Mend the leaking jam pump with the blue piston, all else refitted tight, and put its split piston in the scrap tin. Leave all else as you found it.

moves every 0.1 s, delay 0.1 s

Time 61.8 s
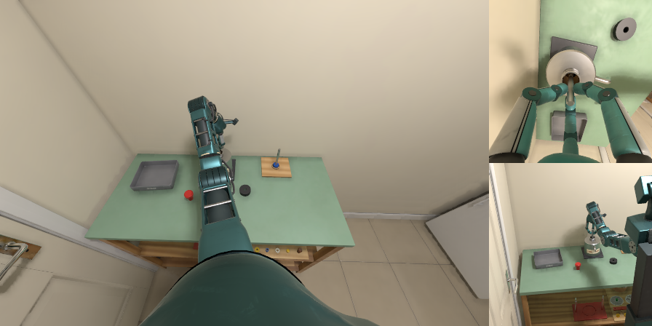C549 R466629387500600500467500406008t500487650i510506650m490506650e476598312

Rt500511496i487493493m513493493
Rt500522488i474485481m526485481
Rt500531478i464479466m536479466
Rt500529479i466480468m534481469
R500498500i466480469m533481470
R500489499t500529479i465480468m533481469
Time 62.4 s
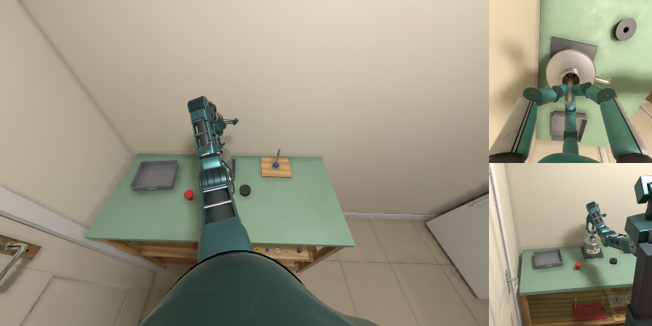C549 R466630387500600500467500406005t500489651i509505650m491505650e476598312

R500479499
R500467500
R499459500
R497455499
R492458498502499501500
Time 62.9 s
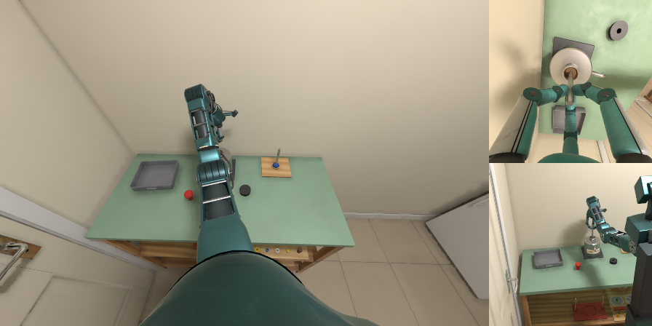C549 R466615387500600500467500406005t500489651i509505650m491505650e475589315

R477470494508497503500
R461484489513495505500
R450497486516494507500
R447503486517494508500
R448509487517494508500
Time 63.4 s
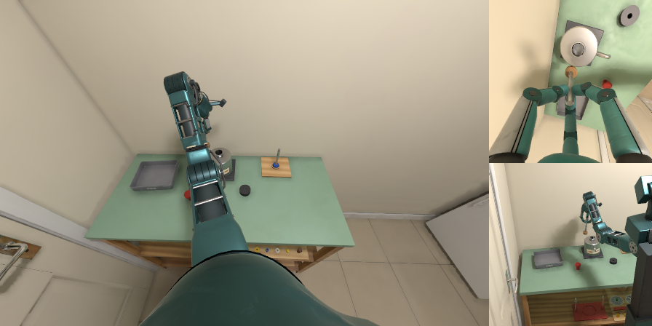C549 R449605383491598519473516405005t500489651i509505650m491505650e466598309

R450513488516494508500
R452520488515494509500
R453526489514494509500
R456532489514494509500
R457534489513494508500
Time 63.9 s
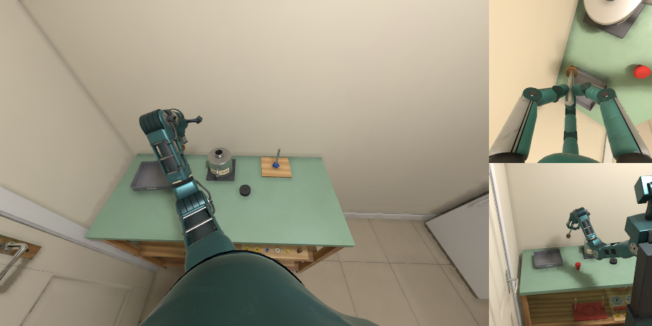C549 R422614377474586543479539410005t500489651i509505650m492505650e461616293

R459535489513495508500
R459535490513495509500
R459536490513495509500
R459534490512495509500
R461533490512495509500
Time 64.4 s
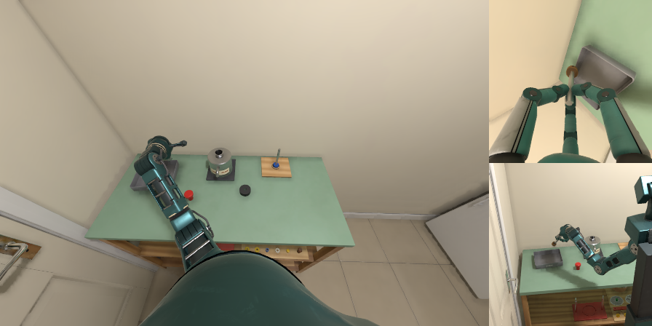C549 R400632373458570558480555419005t500488651i509505650m492505650e461629278

R465531491511495509500
R472524493508496507500
R481516495505497505500
R490507498503498503500
R498502499t500530478i466479468m533481470
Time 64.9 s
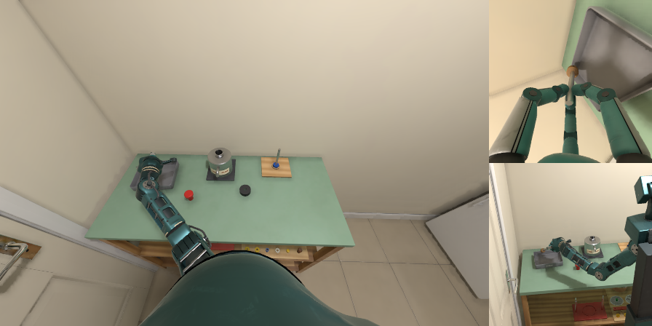C549 R385645369446556563479564426005t500488651i509505650m492505650e460630274

hold
hold
hold
hold
R509504501501502501500i466479468
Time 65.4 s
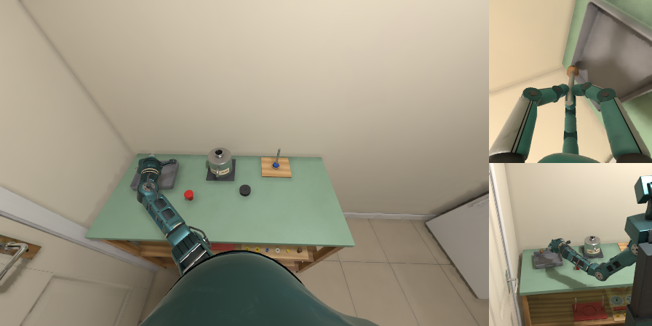C549 R385645369446555563478564426005t500488651i509505650m492505650e460631273

R518510501i466479468
R519519500500502500500i466479468
R512524500500502500500i466479468
R505524500i466479468
R501518500t500524484i473483477m526485479
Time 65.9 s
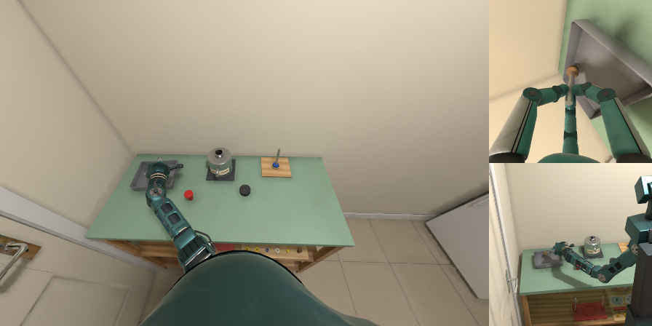C549 R392654369448554566476564427005t500488651i509505650m492505650e463634271

R500509500t500509495i490493494m510494494
R500503500t500499500i500500501m499500500
Rt500499500i501500500
Rt500499500i501501500m499501500
Rt500499499i501501499m499501499
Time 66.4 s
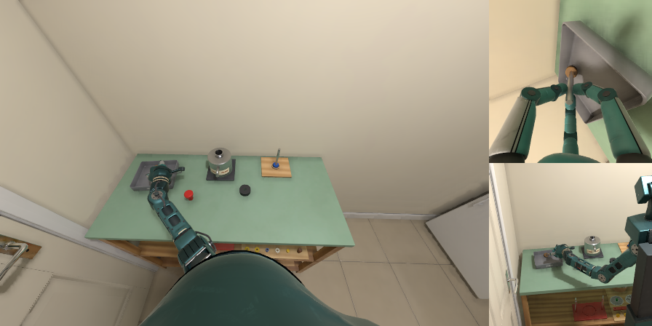C549 R392657370448554566476564427010t500485652i511507651m490506651e463634272

Rt500495500i505503500m494503500
Rt500487500i512507500m487508501
Rt500489501i512507501m488507502
Ri507504501
Rt500498501
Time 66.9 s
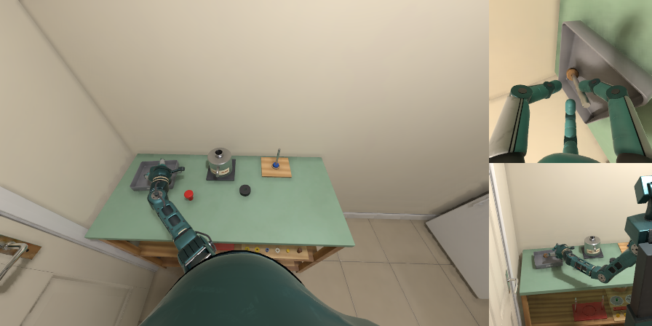C549 R392657370448554566476564427036t500474652i523513652m478513652e463634272

hold
hold
hold
hold
hold
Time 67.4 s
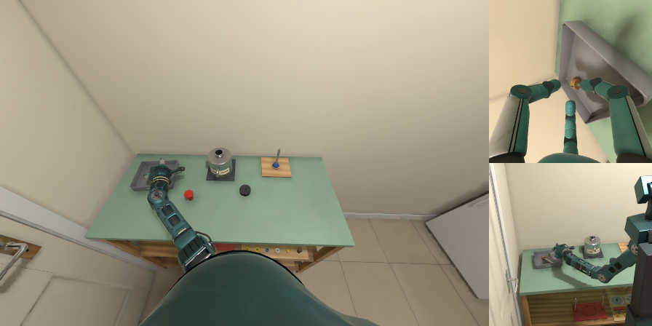C549 R392657370448554566476564427037t500473653i523513652m477513652e464634272

hold
R500490500
R502479500499501500500
R513472502498503498500
R526471505496505497500
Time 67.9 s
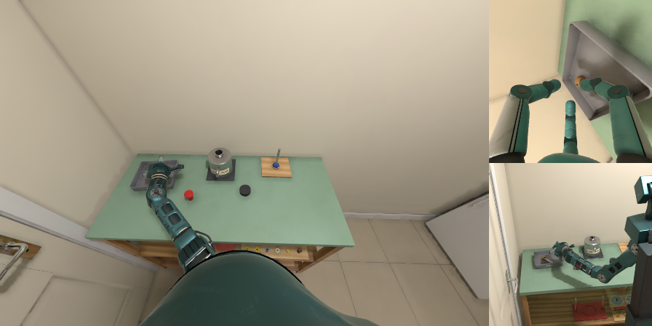C549 R392651370448555566475564427037t500473653i523513652m477513652e464634271

R540473507494507496500
R548477507492508495500
R552481507491509494500
R553483507491509494500
R553485507491509494500
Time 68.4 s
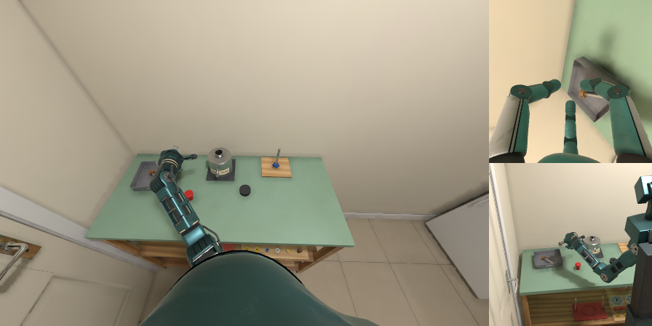C549 R415639373462567564470557423037t500473653i523513652m477513652e468635273

R553487508490510494500
R553490508490510495500
R554493508490510496500
R556496509490510496500
R557498509490510496500
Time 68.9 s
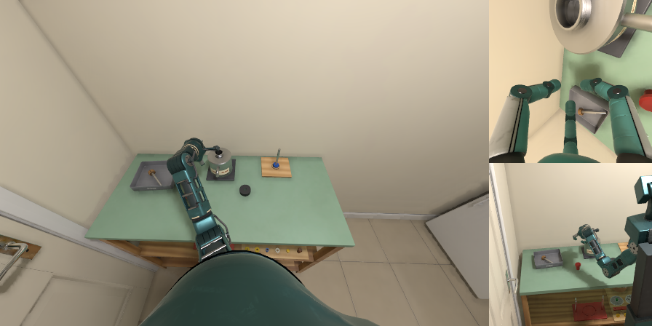C549 R444634377479580556461546420037t500473653i523513652m477513652e474633280

R556499509489510496500
R555499508489510497500
R555498509489510497500
R556499509489509498500
R556499509489509498500
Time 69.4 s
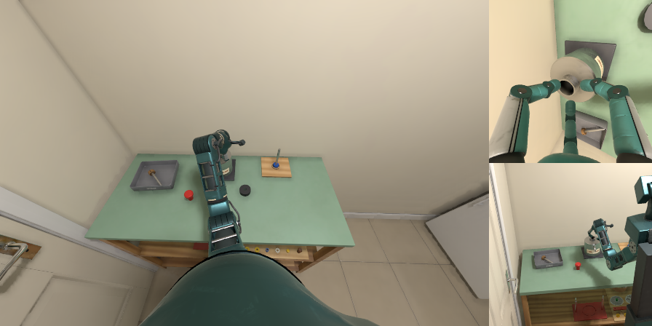C549 R476634381493591541448531421037t500473653i523513652m477513652e484626293

R556499509490510498500
R556499509490510499500
R555500509489510499500
R555500508489510499500
R556500508490510500500
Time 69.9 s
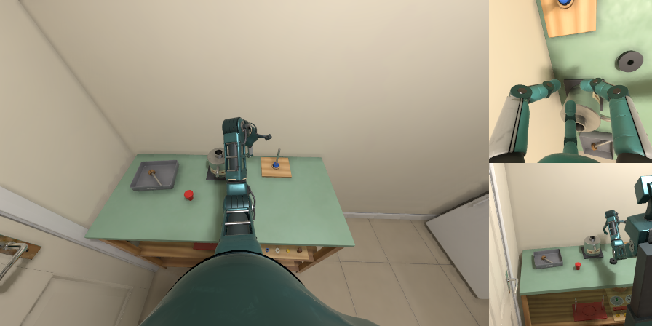C549 R505634385500597522435517426037t500473653i523513652m477513652e495616304

R557500508490510501500
R556499509490509501500
R553499508490509501500
R548499507491508500500
R536499505493506500500
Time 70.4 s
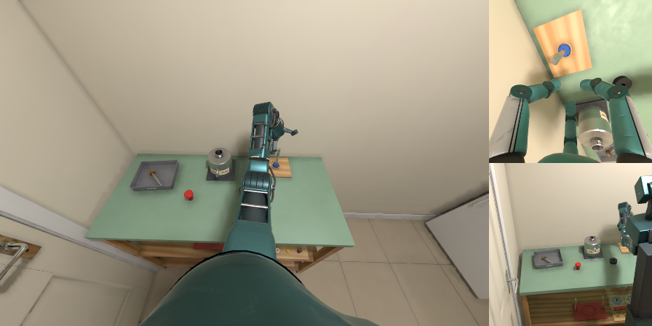C549 R533634389500600504423503436037t500473653i523513652m477513652e510598314

R523499504496504500500
R512500502498503500500
R505500501
hold
hold
